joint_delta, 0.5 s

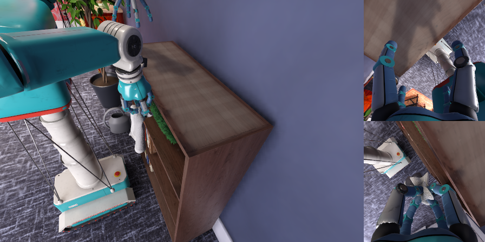R joints 60 112 -52 130 -69 72 -64, 332 -399 1072, 15 13 -98, 18 -98 -11, 9, tips 0 -11 119, 10 0 119, 0 12 119, -10 0 118. L joints 124 25 -81 68 -56 97 -19, 418 -26 1225, 0 0 -100, 0 -100 0, 126, tips 0 73 123, 73 0 123, 0 -73 123, -73 0 123. Torso joints 470. Camera 248 -810 1411, 36 64 -68, 90 -43 7

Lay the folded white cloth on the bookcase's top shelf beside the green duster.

R351485391516304278490491t500522484i468500472m500467472r530500474
